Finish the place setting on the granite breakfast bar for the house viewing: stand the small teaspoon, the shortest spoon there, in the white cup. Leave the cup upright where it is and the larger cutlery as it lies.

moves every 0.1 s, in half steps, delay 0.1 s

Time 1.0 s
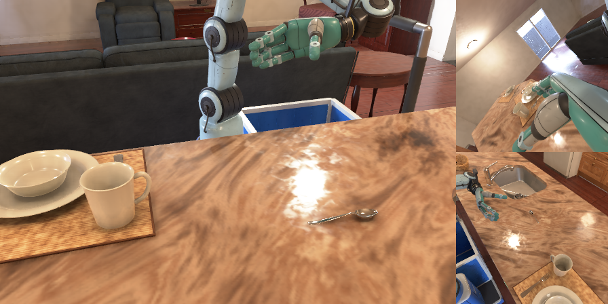C530 R530556453449524418416505554114t518487647i525624648m505625649r485625645l467623622e511512555

hold
Rm500498500
Ri497500500m500477498r500488501l500497501
Ri495500500m500448482r500451492l502474508
Ri494500499m502437454r502431465l507437495
Rm503457450r503444438l509430461
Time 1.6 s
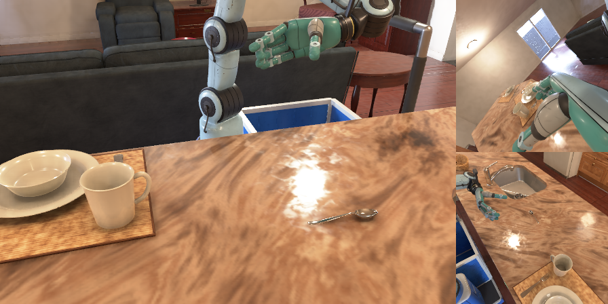C530 R530556453449524418416505554104t518487647i522624648m504595644r485603645l467614626e510512555

Ri498502499m502483467r503476447l506457446
Rm501496488l501490460
Rm500499493r500500493l500501485
Ri499500500m500500494r500500498l500502494
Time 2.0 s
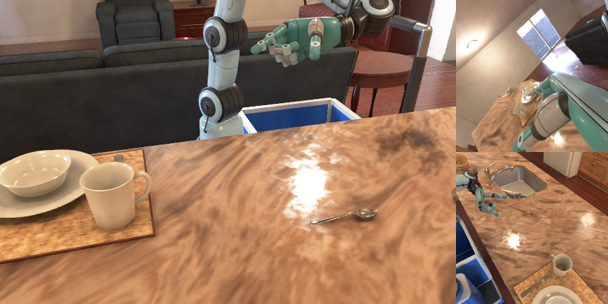C530 R530556453449524418416505554081t518487647i518620649m507552594r488548581l475545577e511512555

R500502496503496501500t500503501i500496500
R502504489505488502500t500507501i500493500
R504506475508478505500t500510501i500491500
R506510464512468510500t500510500i500491500
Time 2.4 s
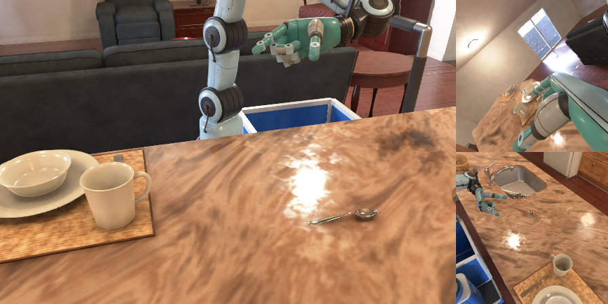C530 R530556452450525417415504553075t518491648i518615649m507552588r488548579l474547572e510512556

R508516452515460512500t500510500i500490500
R508520448518456513500t500510500i500490498
R508522446519452512500t500510500i500490492
R507524444519452512500t500510495i500490486
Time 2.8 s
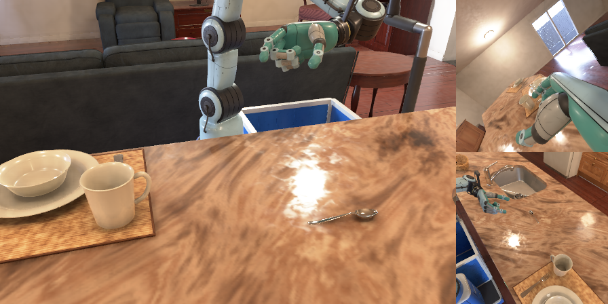C530 R531559445464529411407497537055t518504648i518602649m507552588r488548579l474547572e508512558

R507526444519452512500t500510488i501491484
R507528444519452512500t500509484i501492489
R507532444520450514500t501507485i502491495
R505532445520450514500t501508491i501490499
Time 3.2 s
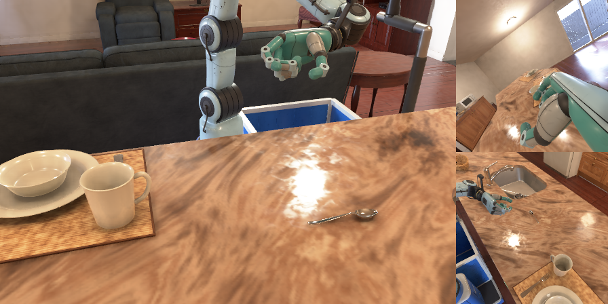C530 R533563436484536408402488512034t519518637i519588631m507552588r488548579l474547572e503511561

R505536445520450514500t501509497i501495500
R505538445519452512500t501510499i501495500
R505540445518452513500i501496500
R506540447518452513500i500496500
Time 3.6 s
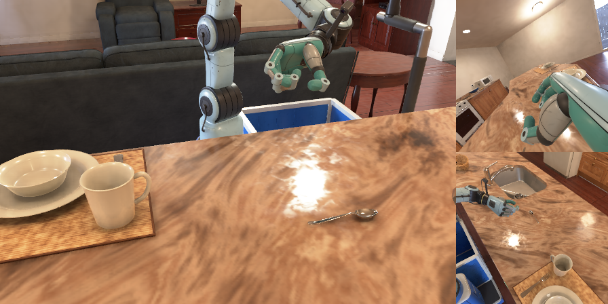C530 R535569428504545411403481486018t520529628i521579630m507552588r488548579l474547572e500510564

R506542447519452512500
R505542449519452512500t500501500
R505544449519452512500t500502500
R505546449520452514500t500499500i500498499l501500499
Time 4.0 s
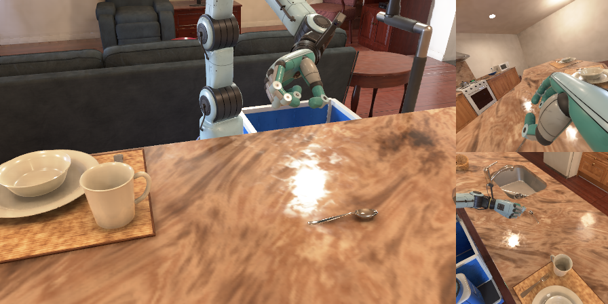C530 R537576419522555419411478461012t520534628i521576630m507552588r488548579l474547572e498510564

R505548449518452515500t500502499i501495498m500500498r500500498l501500498
R505548451518452513500t500499500i500499500m500500501r500500499l500499500
R506548453519452512500t500503499i500498499m500500499r500500499l500500499
R507550455519452512500t500501501i499503501m500500501r500500501l500500501
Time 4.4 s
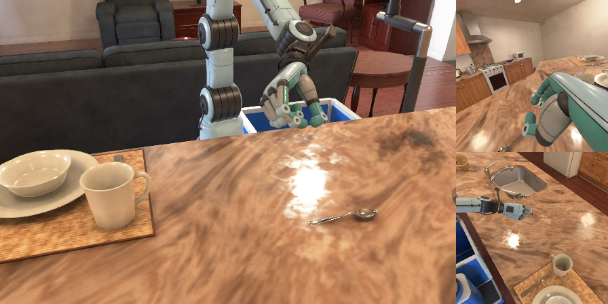C530 R538584412536564433425477438010t520535627i521573629m507551587r488548578l475547570e498511561

R507550455519452512500
R506552457519452512500i500502501
R505548462518456513500
R504540471514462510500
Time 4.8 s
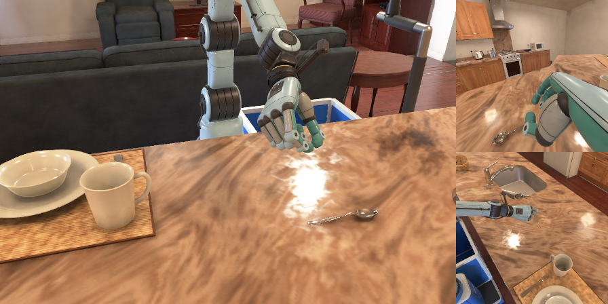C530 R540593405547574453447481417010t520536628i521576630m507551588r488548579l474547571e499512552

R505530475509468507500
R505526479508472505500
R504532477512470508500
R505540475514466510500
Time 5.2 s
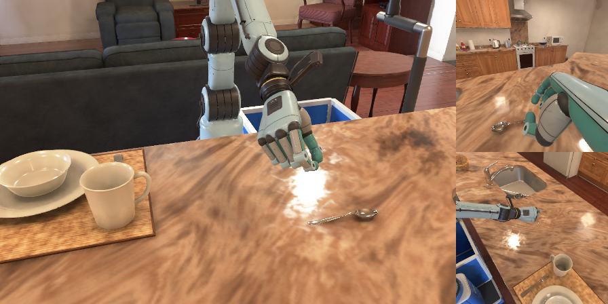C530 R541598402551579465462483409010t520536628i521576630m507551588r488548579l474547571e499513547

R507548474519460512500
R509552473519456512500
R509548478519458512500
R506544481516462509500
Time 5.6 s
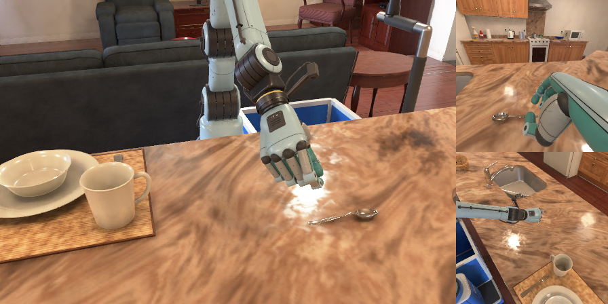C530 R543606399551584484484491402010t520536628i521576630m507551588r488548579l474547571e499516534

R506534487512470508500
R505526490508478505500
R502516495506486504500
hold
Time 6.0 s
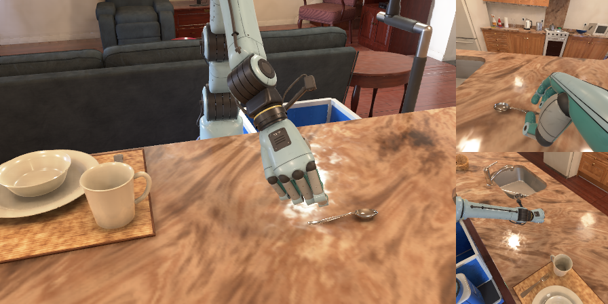C530 R543611398549587497499497400010t520536628i521576630m507551588r488548579l474547571e499518527

hold
R500500500500498500500
hold
hold
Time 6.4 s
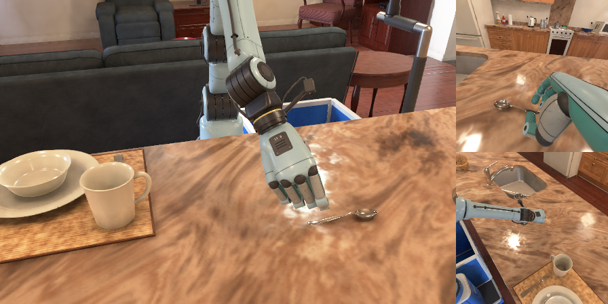C530 R543612397548588500503498400010t520536628i521576630m507551588r488548579l474547571e499519526

hold
R505512492
R510524486
R514542480
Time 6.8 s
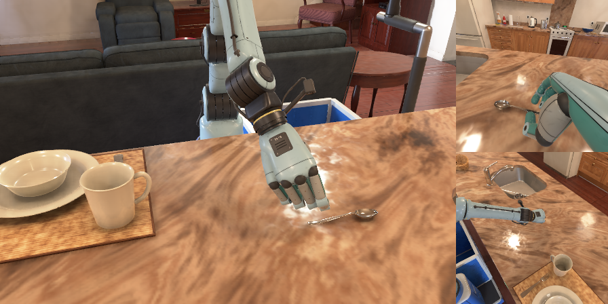C530 R544613397548588500503498400010t520536628i521576630m507551588r488548579l474547571e499519524

R516550479
R513550482
R508542488
R504534494
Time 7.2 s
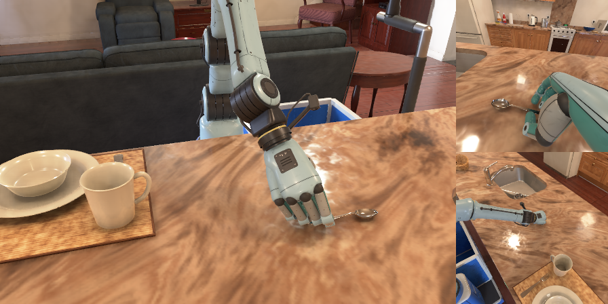C530 R546620394548588500503498400010t520536628i521576630m507551588r488548579l474547571e500521520

R501526497
hold
hold
hold
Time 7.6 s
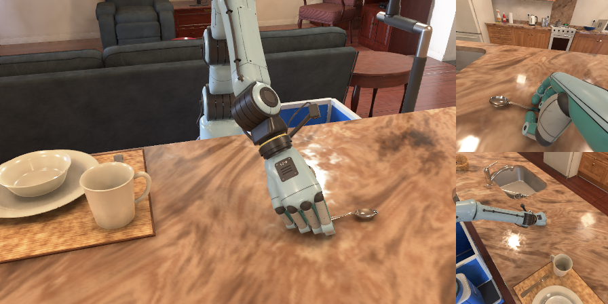C530 R546623393548588500503498400010t521536628i521576630m507551588r488548579l474547571e501522518

hold
R500506500t499502501i500498500
R500504500t499505500i500495500
Ri500495500
Ri501495500
Ri501495500
Ri500495500
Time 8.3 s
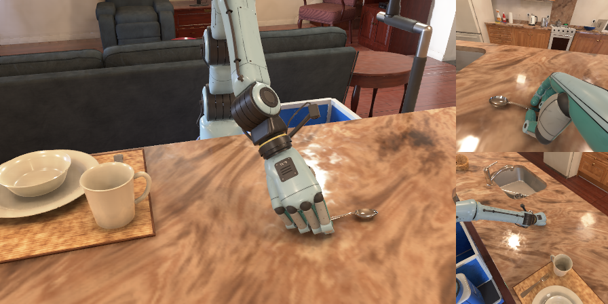C530 R546623393548588500503498400003t522540627i522570630m507551588r488548579l474547571e501522518

Rt499502501i500495500
Rt499503501i500495500
Rt499504500i501495500
Rt499504500
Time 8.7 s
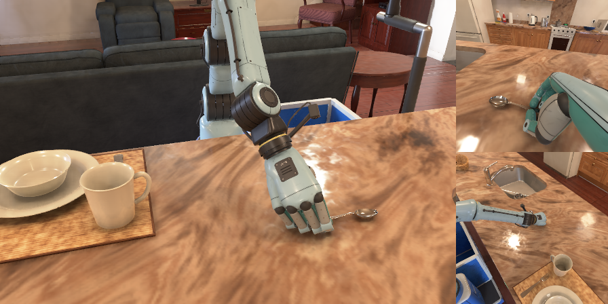C530 R546623393548588500503498400000t522541628i522565630m507551588r488548579l474547571e501522518

Rt499500500i500499499
Rt499502499i500497498m500500499r500500499l501500499
Rt499503498i500496497m500500496r500500496l501500497
hold
Rt500504499m500500496r500500496l501500497
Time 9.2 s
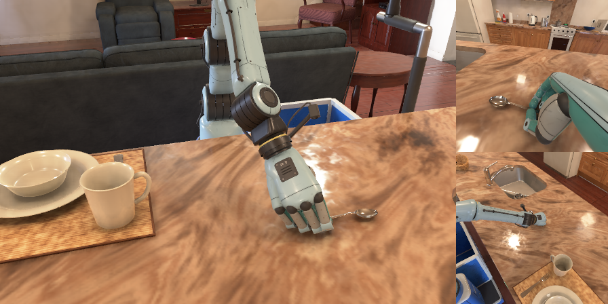C530 R546623393548588500503498400000t522542627i523562629m508551585r488548575l475547569e501522518

Ri501497499m500500496r500500497l501500497
R500502500m500500496r500500497
R501496502m500500496r500501497l500500497
R501490504
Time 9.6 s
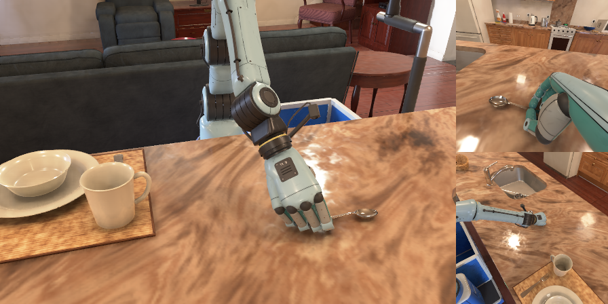C530 R546623393548588500503498400000t522543628i523562629m508552580r488547572l475547566e501522518

R500482506i500497499m500501498r500501498l500501498
R499474509t500503498i500498499r499501498
R496464512m500501501r499502500l500501500
R494456517m500500502r500501501
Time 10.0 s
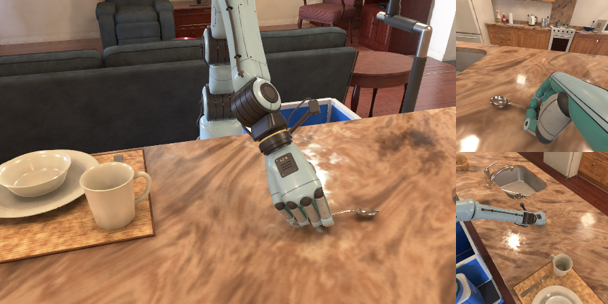C530 R546620394548587500503498400000t521543628i523562630m508553578r488549570l474548563e501521520

R491440522t500502499i500498499m500500502l500500501
R491426529m500500502r500500501
R490418531
R490418531
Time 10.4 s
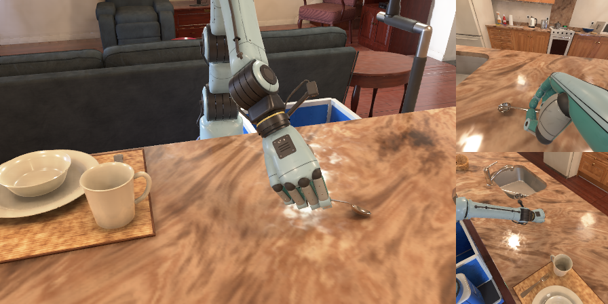C530 R545612398549587500503498400000t521543628i522563630m508552580r488549571l474548564e500519525

R493428528
R493444522
R497464514
hold
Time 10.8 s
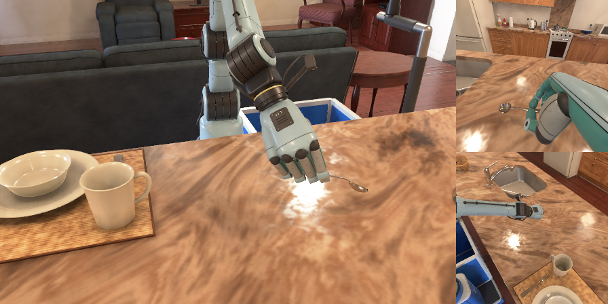C530 R544601402548588500503498400000t521543628i522563630m508552580r488549571l474548564e498516534

hold
R501496502
hold
hold
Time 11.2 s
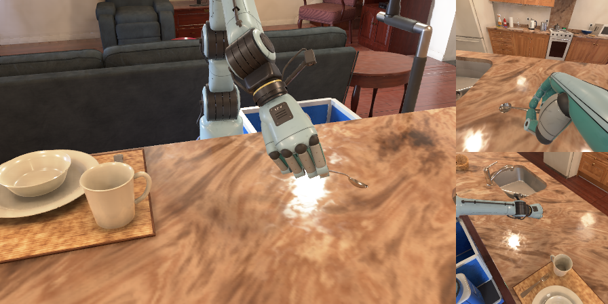C530 R543600402548588500503498400000t521543628i522563630m508552580r488549571l474548564e498515534

hold
hold
R489484500498494505500
R478468498493488511500
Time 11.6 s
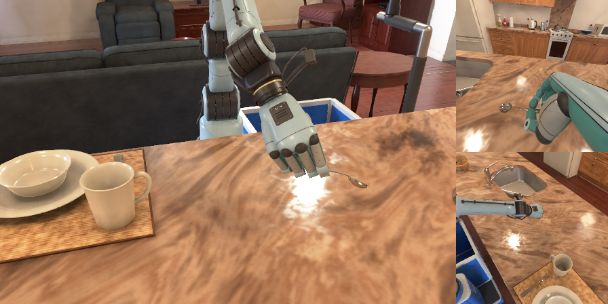C530 R544600402548588500503498400000t521543628i522563630m508552580r488549571l474548564e498515534

R456444495488480519500
R435428492484472525500
R414418492481468530500
R396418490480464533500
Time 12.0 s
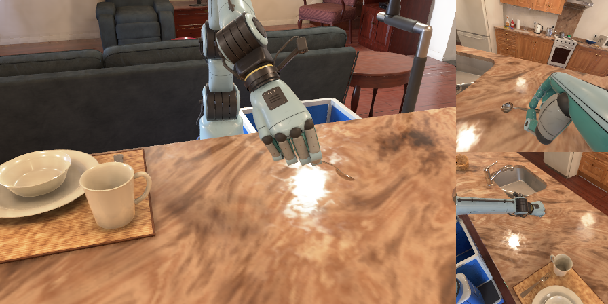C530 R537592402540592499514493401000t521543628i522562630m508552580r488549571l474548564e497515536

R385422489478464534500t501503499r500500501l501500501
R374426489478464534500
R370434489480466533500
R364440489480466533500
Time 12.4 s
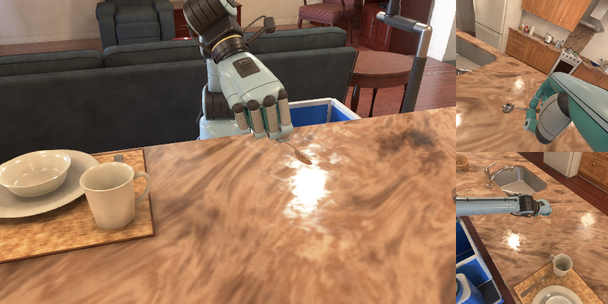C530 R518580400524597494534486407000t522543628i522563630m508552581r488549572l475548565e493514537

R361448488482466532500
R358452486480466533500
R357458487480466533500
R357464487480466533500t500504498i500497499m500500499r500500499l500500499
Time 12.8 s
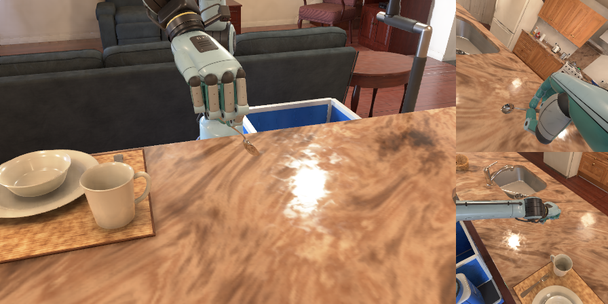C530 R497572397509599487553484416000t522543628i522563630m508552581r488549572l475548565e489515536

R355468488480466533500t500503498
R355476488480466533500t500503499
R357482489480466533500m500500501
R362486489480466533500
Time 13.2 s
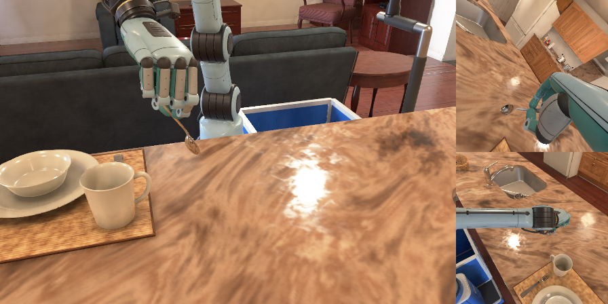C530 R471567395493597475571487431000t521543628i522563630m508552580r488549571l474548565e482517531

R370494489480464533500
R381500489480466533500
R399506493481468530500
R421508493484474527500
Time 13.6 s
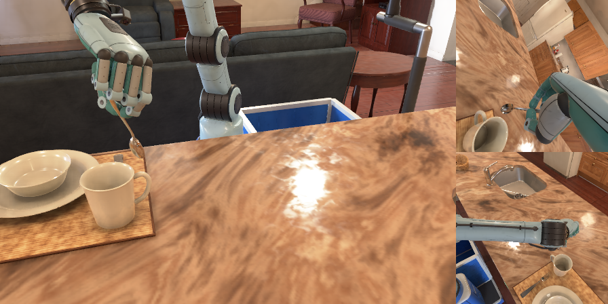C530 R452566393483591463584494446000t521543628i522563630m508552581r488549571l474548565e475519527

R444508497487480522500
R461506498491486516500
R478504498
R489502498498494505500
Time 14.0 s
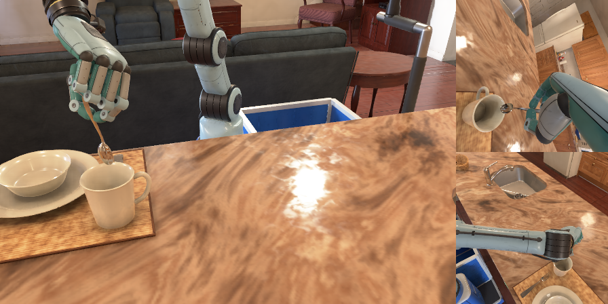C530 R444567392479587456589499454000t521543628i522563630m508552581r488549571l474548565e473520526

R496502500499498503500
hold
hold
hold
R504518505
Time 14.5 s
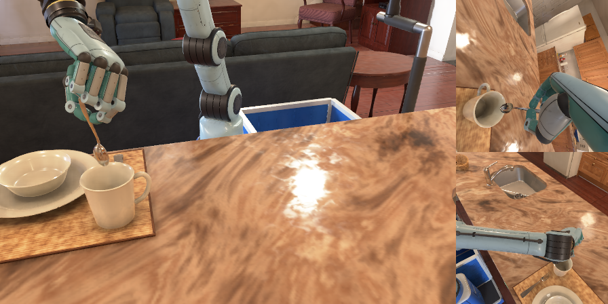C530 R443568392478587455590500456000t521543628i522563630m508552581r488549571l474548565e473520526

R508540510
R509572512
R505594509
R502608506
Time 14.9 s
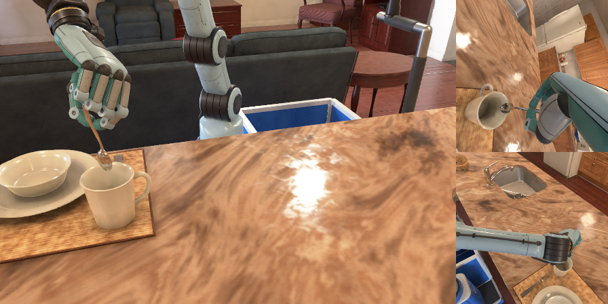C530 R444572393478587455590500456000t521543628i522563630m508552581r488549571l474548565e473520527

R501610504
R501598502
R501582502
R501558502
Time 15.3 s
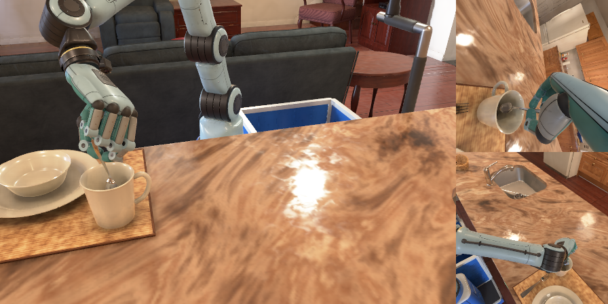C530 R445588393478587455590500456000t521543628i522563630m508552581r488549571l474548565e473520527

R501540502
R500522500
R500510500
hold
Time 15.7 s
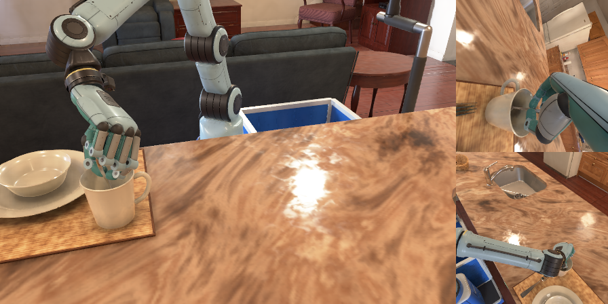C530 R445596393478587455590500456000t521543628i522563630m508552581r488549571l474548565e473521525

hold
hold
R499500498t500502499i500498499l500500501
R499498496t500501500i500499500l500500501
R498494494t500499500i500501500l500500499
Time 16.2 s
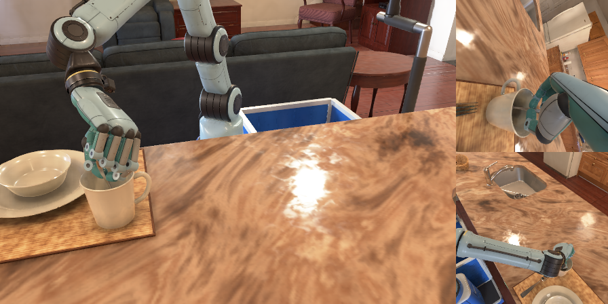C530 R445597393478587455590500456000t521543628i522563631m508552581r488549571l474548565e473521525

R500486496l500500499
R503468501t500498500i500501500
R503450507t500497500i499505500m500500502r500500502l500500502
R507424519t500494500i499509500m500499504l500500503
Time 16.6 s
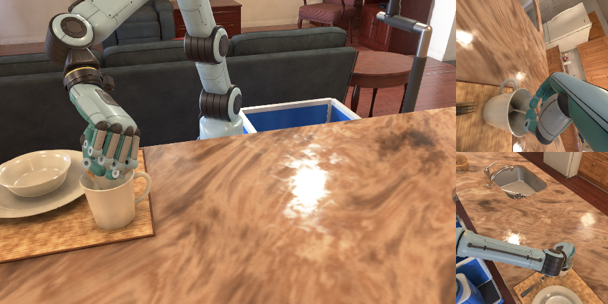C530 R445594393478587455590500456000t521542628i522564631m508552581r488549571l474548564e472521525

R511406530t500491501i499511499m500498504r500501504l500500503
R517390541t499490500i499511499m500499504r500500502
R519386544t499490499i499510499r500500502l501500502
R515400541t498490501i498510500m499501503r500500502
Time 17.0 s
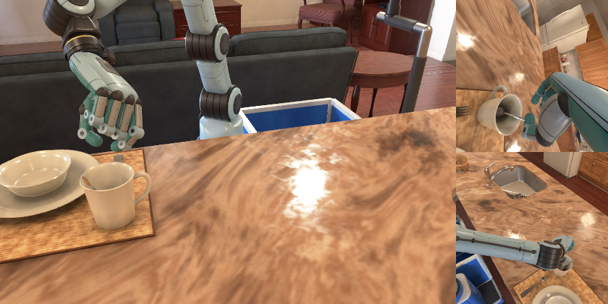C530 R447578398478586455590500456018t520529628i521579629m508551586r488550575l474548568e476517532

R513418534t498491505i499510500r500500502
R508448521t498495503r500499502l500499501
Rt500499500l500499501
Rt501501496
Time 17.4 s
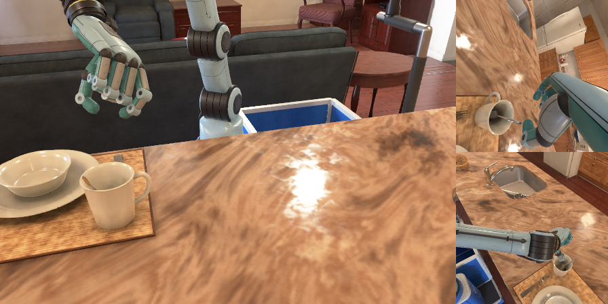C530 R448568402478586455590500456031t519522631i520589629m507552588r488549578l474547570e478516537

Rr500499501l501500501
hold
hold
hold
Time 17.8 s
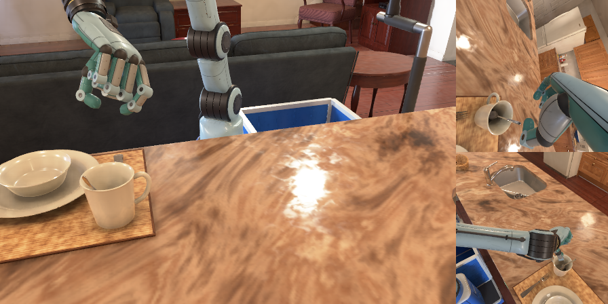C530 R448568402478587455590500456030t520523628i520589629m507552588r488548579l475547571e478516537

hold
hold
hold
hold
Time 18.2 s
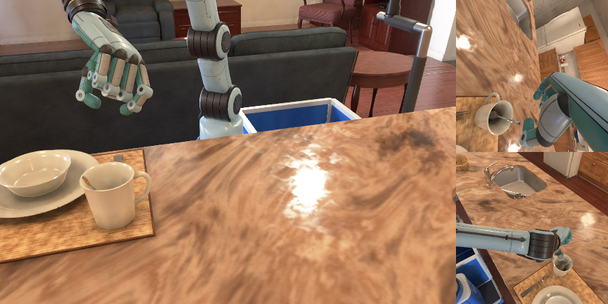C530 R448568402478587455590500456030t520523628i520589629m507552588r488548579l475547571e478516537

done
